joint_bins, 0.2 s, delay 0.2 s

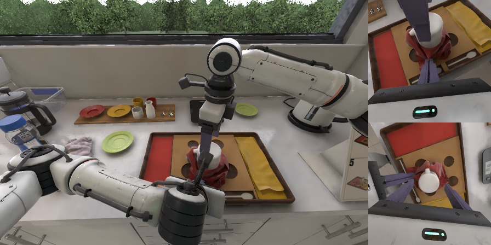R joints 92 28 -79 96 93 -102 7, 459 -102 129, 0 0 -100, 88 -48 0, 104. L joints 70 9 -92 125 32 -97 89, 383 -64 32, 58 -22 -78, -35 -94 0, 2. Torso joints 337. Base. Head -3 39. Camera 154 -4 467, 78 -4 -63, -5 -100 0

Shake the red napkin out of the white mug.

120 129 124 129 122 134 130 191 128 128 128 128 128 128 128 0 128 128 128 128 128 128
